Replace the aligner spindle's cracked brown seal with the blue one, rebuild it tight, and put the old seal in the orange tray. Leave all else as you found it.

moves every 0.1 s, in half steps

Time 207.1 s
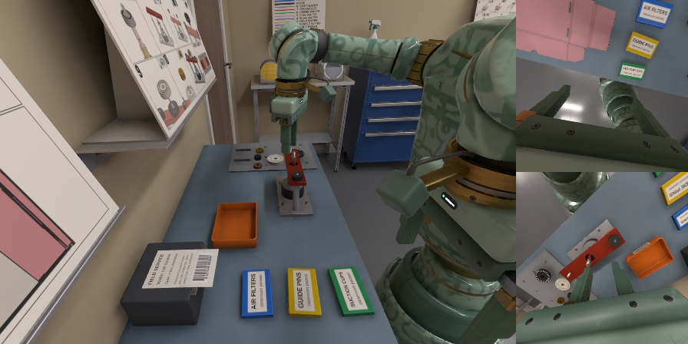C532 R515570387500600500467500406036e541519454 L546567291501600499499501600110e578528229

R469518590502380499500
R471524589502380499500
R471530589500382500500
R473534588500382500500
R472538586501380502500
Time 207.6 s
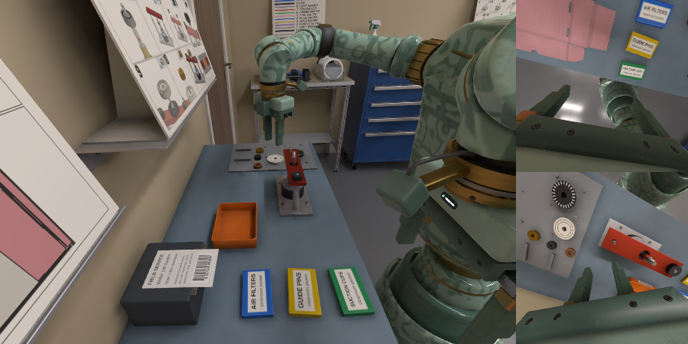C532 R507578411501600500569499428036e550518469 L546567291501600499499501600110e578528229

R471540585501380502500
R472542582503380501500
R472544582503380501500
R473546579503382501500
R476546574500386500500
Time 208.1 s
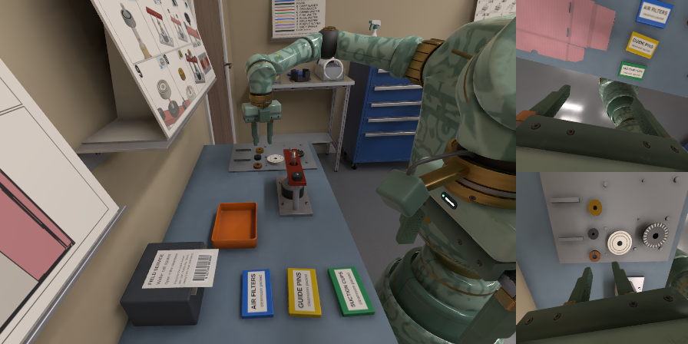C532 R500590433500600500595500530036e556521476 L546567291500600499499501600110e578528229

R479542560500392500500
R484536547503400501500
R490526530503410501500
R496518517501424502500
R498510505500454500500
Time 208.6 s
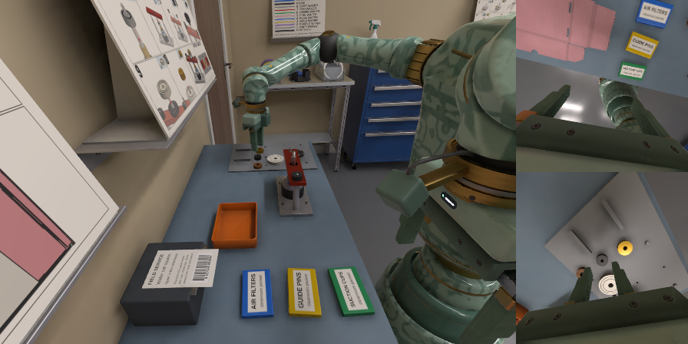C532 R496599444500600500538500593036e557523477 L546567291501600499499501600110e578528229

R501504502500482500500
hold
hold
R500498500
hold
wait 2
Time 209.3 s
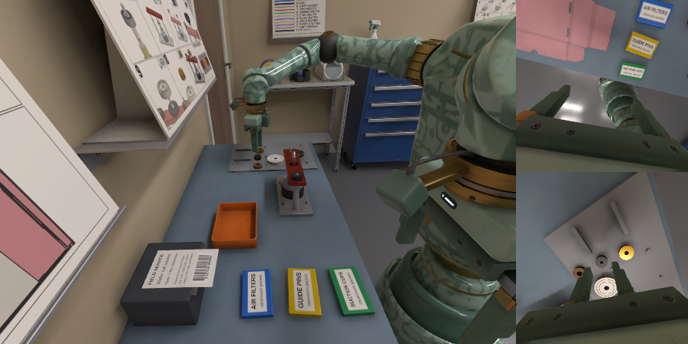C532 R496599444500600500530500595036e557524477 L546567291501600499499501600110e578528229

R500520500
R500538500
R502540499
R502530499
R500520500
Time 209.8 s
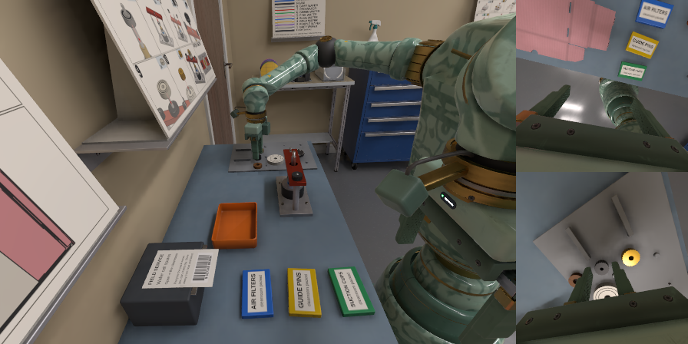C532 R496607444500600500530500595036e556527476 L546567291501600499499501600110e578528229

R500512500
hold
R500500500500500500480
hold
hold
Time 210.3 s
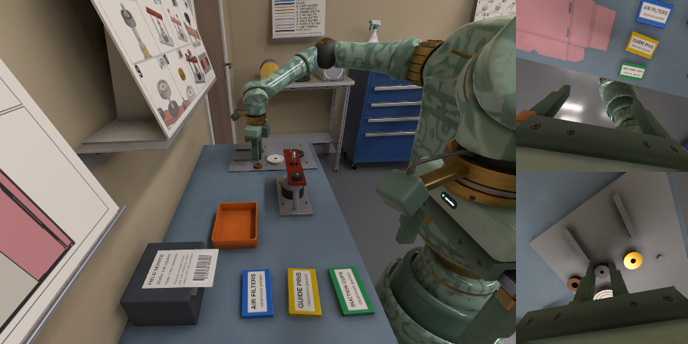C532 R495609444500600500530500595025e555528476 L546567291501600499499501600110e578528229

R502500499
R502498499
R503486501
R504470499500498500500
R511454485502492499500
R524442467502484499500
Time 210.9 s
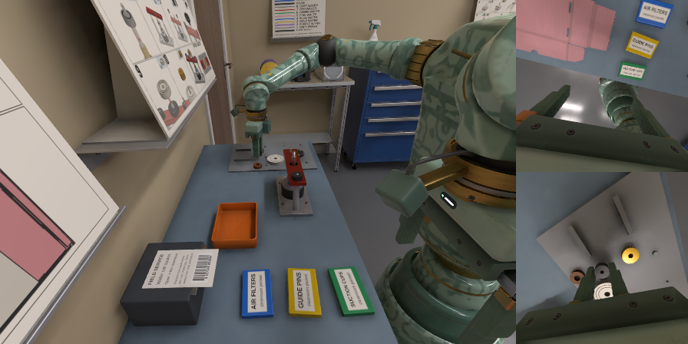C532 R496603443500600500528500596025e556525476 L546567291501600499499501600110e578528229

R540430443500476500500
R552424426500472500500
R559424416499470498500
R562426411499470498500
R562434411499470498500
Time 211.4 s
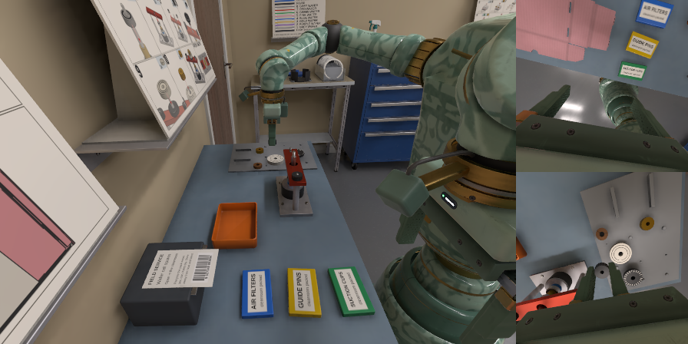C532 R509584424499600500503500600025e558515476 L546567291501600499499501600110e578528229

R559446416501474497500
R547468430501478497500
R537488447499482498500
R521506470
R509514490
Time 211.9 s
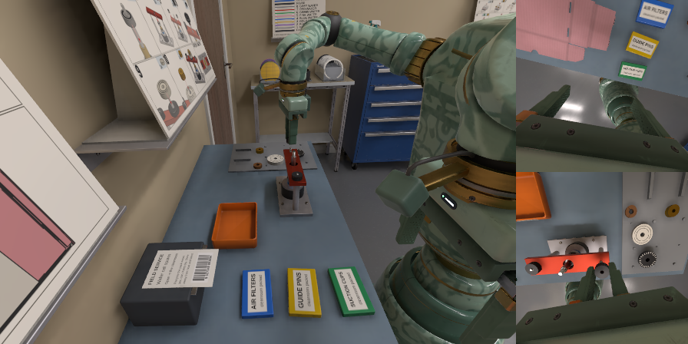C532 R520577408500600501485499599025e554510470 L546567291501600499499501600110e578528229

hold
R500502500
hold
hold
hold
R500502500
